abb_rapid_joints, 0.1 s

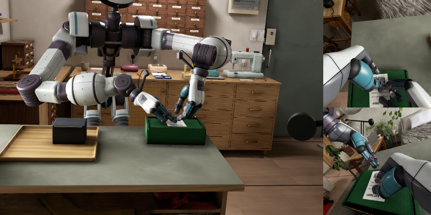R joints 82 29 -67 104 26 -47 106, 789 147 948, 13 81 -58, 99 -16 0, 1, tips 22 43 152, 24 75 155, 9 54 93. L joints 113 37 -84 74 91 -77 52, 856 154 987, -45 -36 -82, -86 -10 51, 6, tips 22 -40 153, 24 -77 155, 9 -54 92. Torso joints 434. Base. Camera 2190 -320 1361, -93 28 -24, 27 96 6
T_ROB_R: MoveAbsJ [82.4,28.5,-67.1,103.6,25.8,-46.7,106.5], vmax, fine, tool0;
T_ROB_R: g_MoveTo 1.4;
T_ROB_R: Set_thumb [21.9,42.6,152.4];
T_ROB_R: Set_index [23.9,74.9,155.2];
T_ROB_R: Set_middle [8.7,54.0,92.8];
T_ROB_L: MoveAbsJ [113.4,37.5,-84.4,73.9,91.3,-76.7,52.2], vmax, fine, tool0;
T_ROB_L: g_MoveTo 5.5;
T_ROB_L: Set_thumb [21.9,-39.8,153.2];
T_ROB_L: Set_index [24.0,-77.3,154.8];
T_ROB_L: Set_middle [8.7,-54.1,92.5];
Set_torso [433.7];
Set_base [0.0,0.0,0.0];

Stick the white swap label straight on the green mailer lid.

T_ROB_R: MoveAbsJ [83.5,28.3,-67.6,104.0,26.4,-49.0,105.5], vmax, fine, tool0;
T_ROB_R: g_MoveTo 16.1;
T_ROB_R: Set_thumb [7.9,27.8,153.5];
T_ROB_R: Set_index [23.2,74.8,155.2];
T_ROB_R: Set_middle [8.7,54.0,92.9];
T_ROB_L: MoveAbsJ [111.2,41.8,-82.1,79.9,89.4,-69.2,50.3], vmax, fine, tool0;
T_ROB_L: g_MoveTo 0.0;
T_ROB_L: Set_thumb [21.9,-40.8,153.2];
T_ROB_L: Set_index [24.0,-76.3,154.8];
T_ROB_L: Set_middle [8.7,-54.1,93.5];
Set_base [-0.1,-0.1,0.0];
